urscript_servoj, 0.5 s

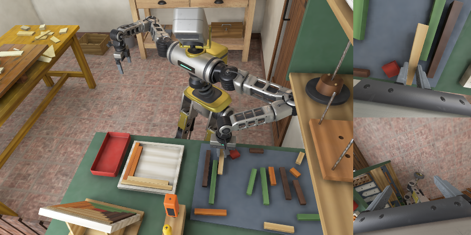R joints 90 120 -76 131 -81 101 -108, 198 -453 175, 0 0 -100, -87 -50 0, 110. L joints 69 99 -85 138 -100 77 74, 252 353 58, 0 0 -100, 55 -84 0, 21. Torso joints 429. Base. Camera 828 750 1049, -44 -53 -72, -71 70 -8
servoj([1.5739, 2.0932, -1.3290, 2.2805, -1.4108, 1.7591, -1.8907]) # right
rq_move(0) # right
servoj([1.1977, 1.7261, -1.4772, 2.4106, -1.7458, 1.3445, 1.2884]) # left
rq_move(207) # left
set_torso([0.429])
set_base([0.000, 0.000, 0.0000])

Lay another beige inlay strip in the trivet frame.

servoj([1.5741, 2.0941, -1.3294, 2.2809, -1.4109, 1.7586, -1.8913]) # right
servoj([1.2387, 1.4468, -1.3915, 2.2690, -1.7024, 1.4819, 1.0735]) # left
rq_move(228) # left
set_base([0.000, 0.000, -0.0001])
